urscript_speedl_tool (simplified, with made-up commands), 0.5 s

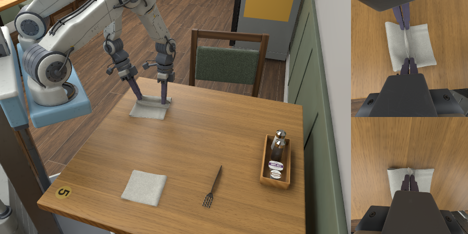R -49 744 1037, -5 99 -17, -25 -17 -95, 3. L -156 739 1061, 41 87 -27, -26 -17 -95, 3. Camera 778, 0 63 78, 100 0 0

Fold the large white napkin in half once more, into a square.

right: speedl(in_tool([0.000, 0.002, 0.003, 0.00, 0.00, 0.00]), a=5)
right: rq_move(118)
left: speedl(in_tool([-0.001, 0.001, 0.003, 0.00, 0.00, 0.00]), a=5)
left: rq_move(119)
